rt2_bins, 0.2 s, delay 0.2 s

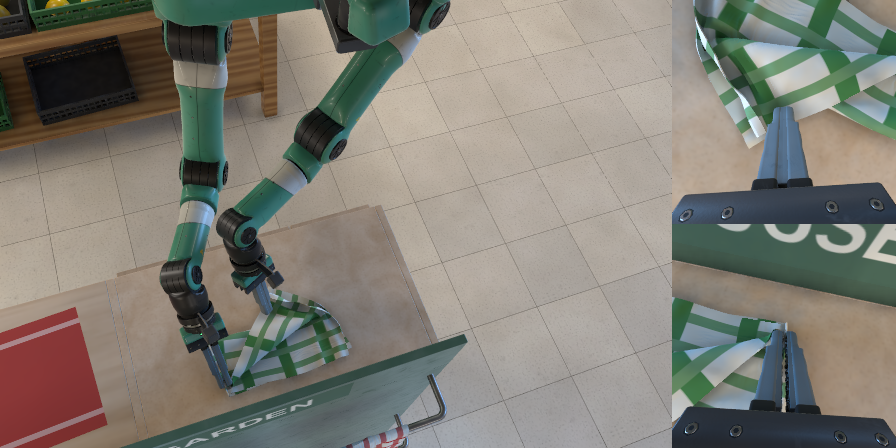R 482 -284 1163, 67 14 -73, 20 -98 0, 3. L 352 -168 1157, 36 13 -92, 56 -82 11, 0. Base. Camera 810 -250 2488, -41 19 -89, 27 96 8

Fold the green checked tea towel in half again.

0 128 128 128 128 128 128 255 118 133 128 128 128 128 254 128 128 128
